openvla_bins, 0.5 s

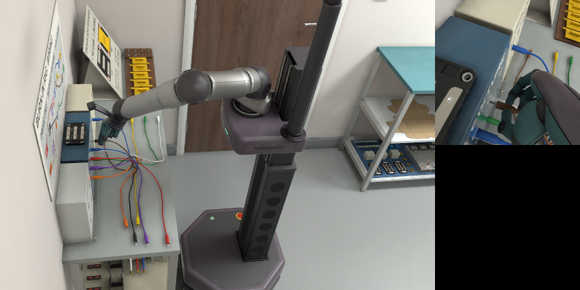R -441 -8 1655, -45 82 36, -18 -48 86, 0, tips 18 35 106, 19 56 108, 7 45 64, -10 43 57, -22 42 52. Base. Camera 1295, 11 -72 -68

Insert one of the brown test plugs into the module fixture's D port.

123 128 125 128 128 128 0 129 134 124 129 121 123 128 128 128 128 128 127 128 128 127 128 128 128
